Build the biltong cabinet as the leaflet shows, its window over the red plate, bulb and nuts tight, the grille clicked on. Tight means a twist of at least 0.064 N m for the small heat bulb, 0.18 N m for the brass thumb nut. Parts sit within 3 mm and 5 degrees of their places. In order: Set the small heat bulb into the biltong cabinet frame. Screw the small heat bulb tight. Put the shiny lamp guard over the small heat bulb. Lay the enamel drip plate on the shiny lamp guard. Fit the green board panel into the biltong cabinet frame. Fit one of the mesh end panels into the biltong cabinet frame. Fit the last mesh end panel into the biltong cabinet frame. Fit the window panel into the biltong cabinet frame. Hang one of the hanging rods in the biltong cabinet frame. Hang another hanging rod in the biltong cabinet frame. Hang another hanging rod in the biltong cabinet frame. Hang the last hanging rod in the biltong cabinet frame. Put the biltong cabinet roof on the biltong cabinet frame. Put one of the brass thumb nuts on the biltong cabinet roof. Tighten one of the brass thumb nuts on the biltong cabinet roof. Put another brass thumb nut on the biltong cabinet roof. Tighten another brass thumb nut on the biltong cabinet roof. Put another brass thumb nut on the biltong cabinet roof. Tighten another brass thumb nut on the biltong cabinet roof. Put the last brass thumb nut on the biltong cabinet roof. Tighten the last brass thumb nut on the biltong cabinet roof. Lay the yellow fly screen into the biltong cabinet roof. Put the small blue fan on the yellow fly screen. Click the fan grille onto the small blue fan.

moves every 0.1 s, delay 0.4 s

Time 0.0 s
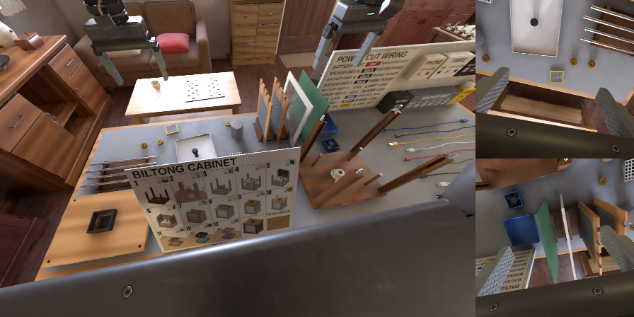C557 R569561361500600500402500483110e601492307 L436567353500600500402500482110e413498296 E490556

hold
R500498500 L500498500
R500492500e500492500 L500492500e500492500
R500484500e500484500 L500484500e499483500
R500477499e500477500 L500476499e500477500
R500472499e498475499 L500472499e502475499
R500473499e498476499 L500473499e502476499
R500477500e499478500 L500477500e501478500
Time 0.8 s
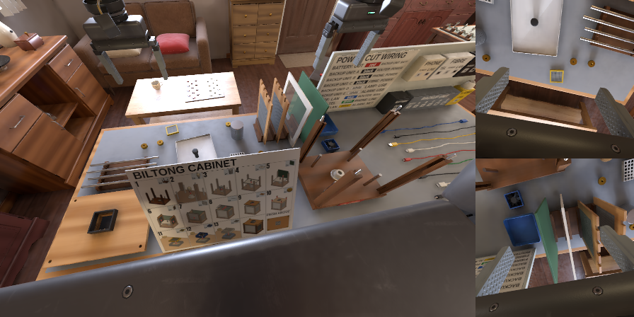C557 R570561361500600500402500483110e600493307 L436566353500600500402500482110e413499295 E490556

R500479500e500479500 L500479500e500479500
R500479500e500479500 L500479501e500479500
R500479500e500479500 L500479500e500479500
R499479500e500479500 L500479499e500479500
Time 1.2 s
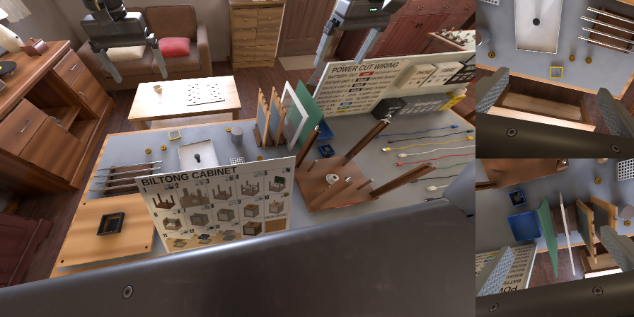C556 R570559360500600500402500483110e600492307 L436565353500600500402500482110e414498295 E490556

R499480500e501479501 L500480500e499479500
R500485500e503482502 L500485500e496482501
R500493500e503490501 Le496491501
L500499500
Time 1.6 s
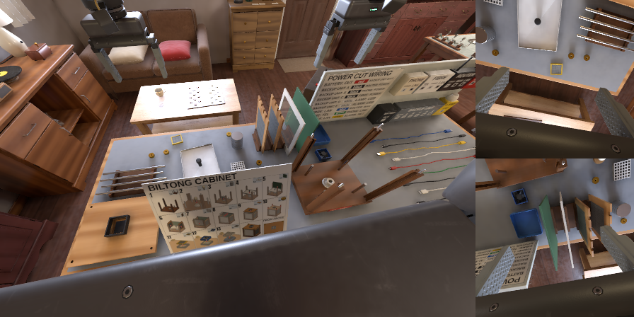C557 R570559361500600500402500483110e600492307 L436565353500600500402500482110e414498295 E490556

hold
hold
hold
E501500
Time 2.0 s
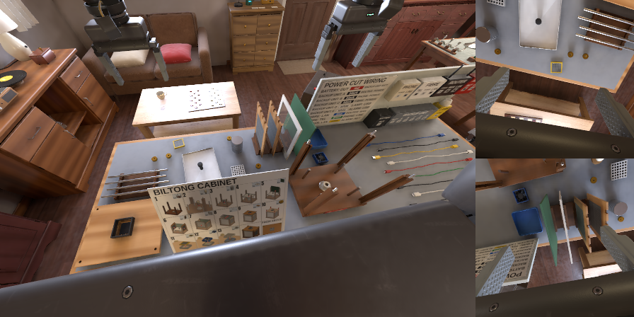C556 R569561361500600500402500482110e601492307 L436567353500600500402500482110e413498296 E490556

E516495
E543488
E570480
E582477
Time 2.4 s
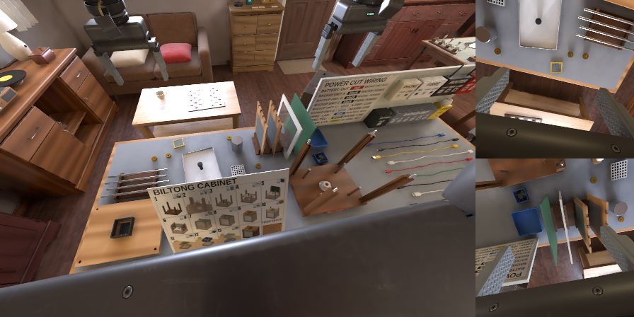C557 R569561361500600500402500483110e601492307 L436567353500600500402500482110e413498296 E490556

E571480
hold
hold
hold
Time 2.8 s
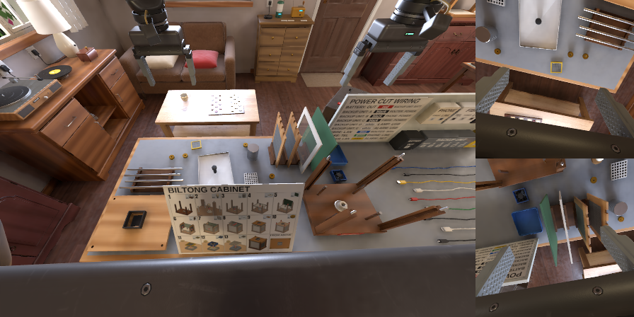C554 R593562345500600500400500501110e613493287 L460568363500600500400500501110e427499310 E500553

hold
hold
hold
hold
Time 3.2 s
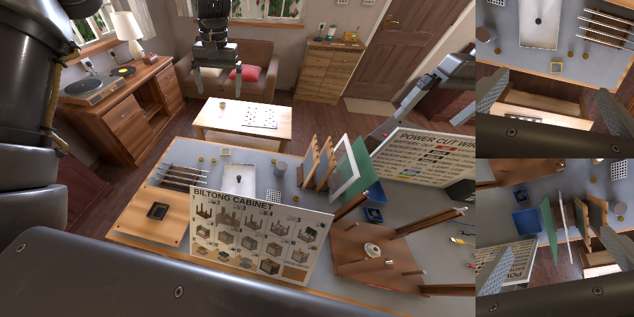C550 R614563324500600500402500521110e622494263 L487569368500600500402500520110e444500323 E512550

L502503496500505500460e498497498
L504506492500511500460e496495497
R500500499 L505508490500518500460e495498499
L504508490500523500460e495500500
L505509490500526500460e496500500
L507509490500528500500e497498498
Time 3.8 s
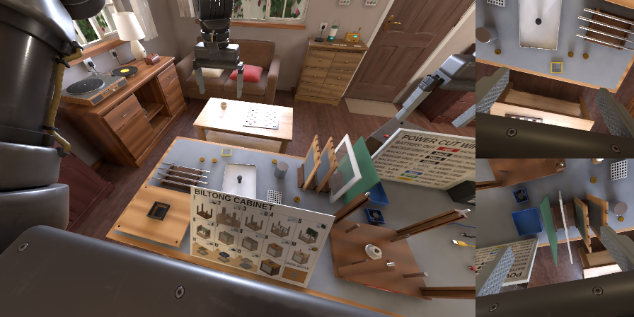C550 R614563324500600500402500521110e623494263 L488570367500600500403500523110e444500323 E512550

L507509490500527500500
L506509490500527500500
L506509489500528500500
L506509489500528500500
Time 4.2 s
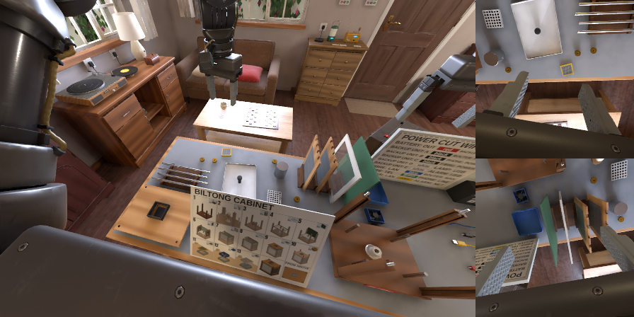C550 R614563324500600500402500521110e623494263 L490573363500600500415500552057e442499322 E512550

L506509489500528500500
L507510489500528499500
L507509488500528499500e501498498
L506509489500527500500e503496497
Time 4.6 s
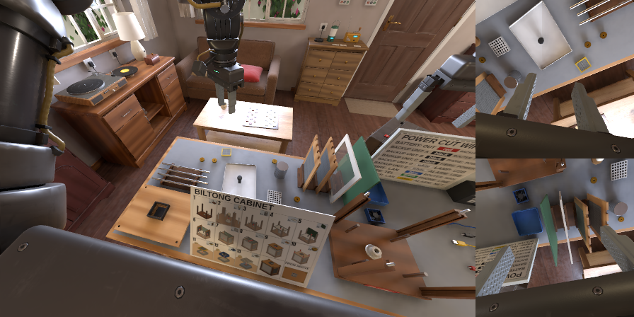C550 R614563324500600500402500521110e623494263 L493577359500600500442499581046e442499322 E512550

L505508490500526500500
L505508490500524500500
L505508491500520500500
L505507492500515500500
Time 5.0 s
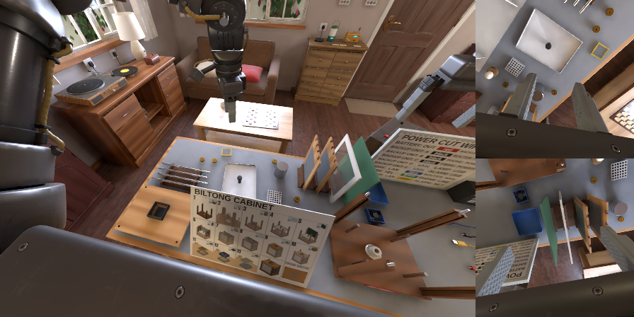C550 R614563324500600500402500521110e623494262 L496581354500600501479500598046e442498322 E512550

L503504495500508500500
hold
L500500499
hold
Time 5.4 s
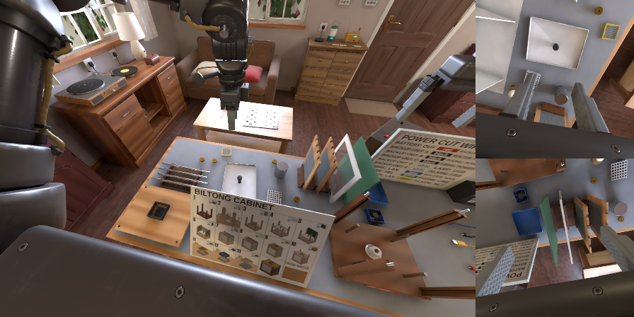C550 R614563324500600500402500521110e623494263 L498585350500600501514499599046e443498321 E512550

L501500498
L506502490500501500500
L515504480500503500500
L527507467500505500500
L536510458499508500500e527500496
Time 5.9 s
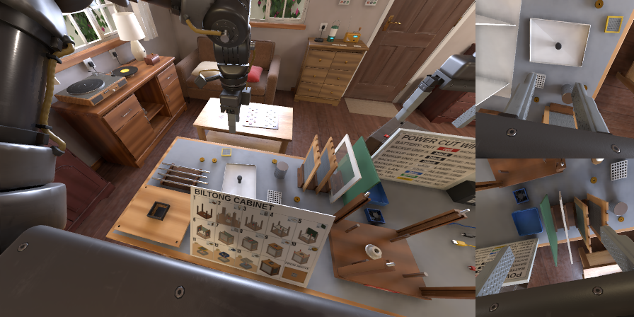C550 R614563324500600500402500521110e623494263 L499586349500600501521499598046e443498321 E512550

L542513453499509500500
L541512455500508500500
L533510463500506500500
L523506471499505499500
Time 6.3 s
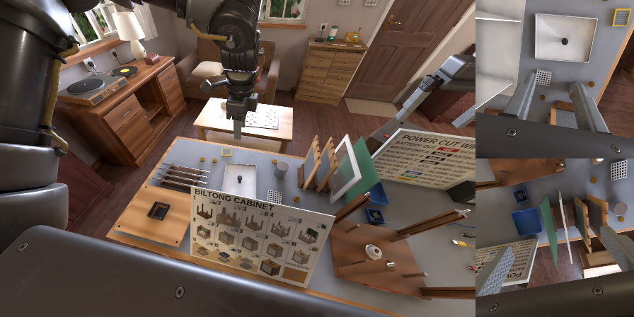C550 R614563324500600500402500521110e623494262 L505588341500600501525499597046e447498321 E512550

L511503484
hold
L499500500500500500500
hold
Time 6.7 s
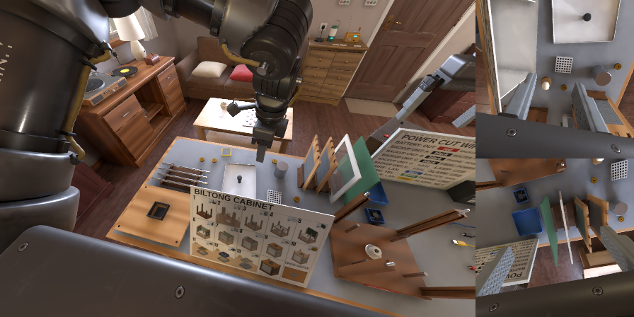C550 R614563324500600500402500521110e622494263 L520592323499600500536500593046e461499319 E512550

hold
B499500495
B498500487
B496500477
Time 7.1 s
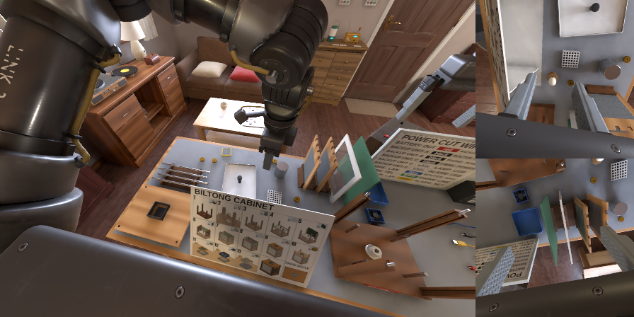C550 R614563324500600500402500521110e623494263 L524593319500600500538500593046e464500318 E512550

R501499498 B495500468
L502499498 B493500459
R502500498 B492500451
L501500499 B490501443
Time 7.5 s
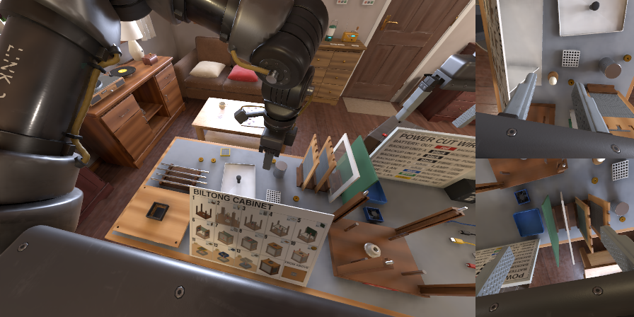C550 R614563324500600500402500521110e623494262 L524593319500600500538500593046e464500318 E512550

B489501437
R500499498 B488501431
R500499498 L500499499 B487501425
B487501422
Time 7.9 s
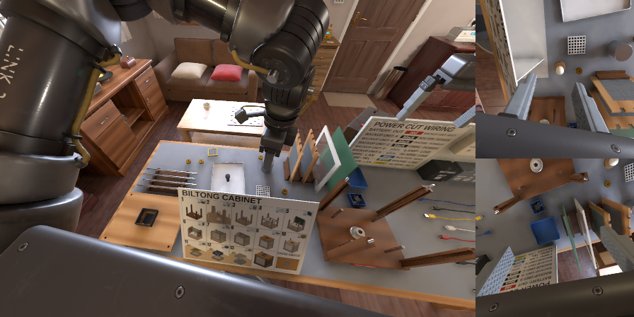C550 R614563324500600500402500521110e623494262 L524593319500600500538500593046e464500318 E512550

B486501419
L500500499 B486501418
B486501417
B486501418
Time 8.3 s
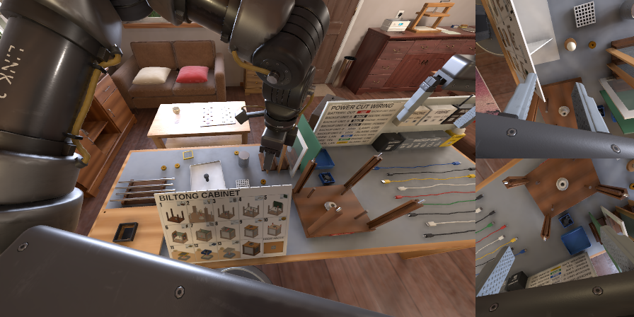C550 R614563323500600500402500521110e623494262 L524593319500600500538500593046e465500318 E512550

B486501420
B487501423
B487501425
B488501431
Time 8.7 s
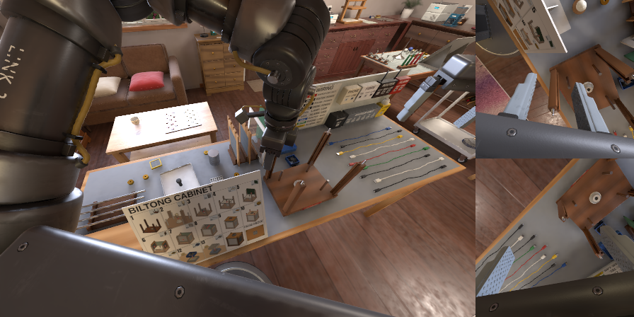C550 R614563323500600500402500521110e623494262 L524593319500600500538500593046e465500318 E512550

B489501438
B490501443
B492501450
L499500501 B493501459
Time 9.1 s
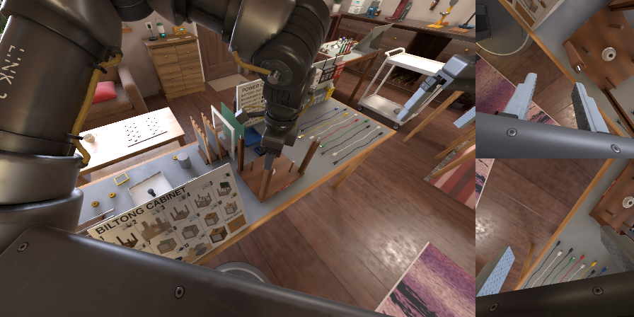C550 R614563323500600500402500521110e623494262 L524593319500600500538500593046e465500318 E512550

R499500502 B495501468
L498500501 B496500477
R498500501 B498500486
R497500502 L498500501
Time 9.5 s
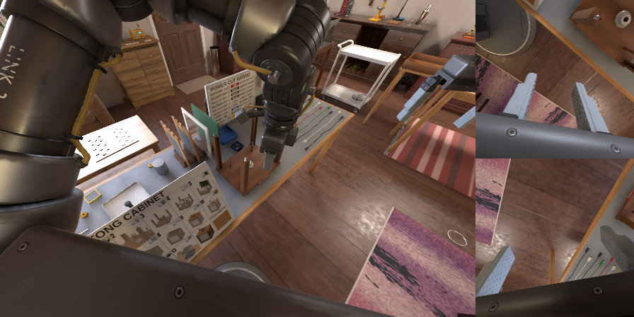C550 R614563323500600500402500521110e623494262 L524593319500600500538500593046e465500319 E512550

hold
hold
hold
hold
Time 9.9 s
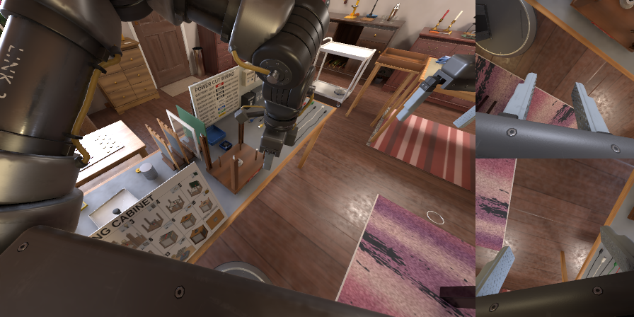C550 R614563324500600500402500521110e623494263 L524593319500600500538500593046e464500319 E512550

L491503504
L480507510
L465510518500498500500
L454511525500496500500
